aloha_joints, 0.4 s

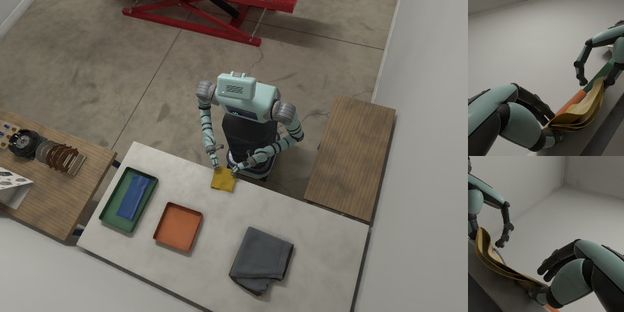R joints -3 21 -25 120 -23 9 32, 432 -69 18, 75 52 -41, 33 23 91, 19, tips 13 24 105, 18 55 105, 4 55 105. L joints 1 21 -30 127 5 -18 16, 428 40 18, 66 -46 -59, -49 34 -81, 17, tips 13 -24 105, 18 -54 106, 4 -54 106. Torso joints 172. Base. Camera 826 362 1580, -30 -21 -93, -35 93 -10
[0.023, 0.360, -0.523, 2.215, 0.087, -0.317, 0.276, 0.21, 0.013, -0.024, 0.105, 0.018, -0.054, 0.106, 0.004, -0.054, 0.106, -0.044, 0.363, -0.436, 2.092, -0.410, 0.150, 0.553, 0.23, 0.013, 0.024, 0.105, 0.018, 0.055, 0.105, 0.004, 0.055, 0.105, 0.172, 0.000, 0.000, 0.000]

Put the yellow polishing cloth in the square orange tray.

[0.004, 0.369, -0.523, 2.212, 0.077, -0.288, 0.268, 0.00, 0.013, -0.034, 0.105, 0.018, -0.045, 0.106, 0.004, -0.045, 0.106, -0.037, 0.415, -0.460, 2.125, -0.376, 0.047, 0.600, 0.06, 0.013, 0.032, 0.105, 0.018, 0.048, 0.105, 0.004, 0.047, 0.105, 0.172, 0.000, 0.000, 0.000]
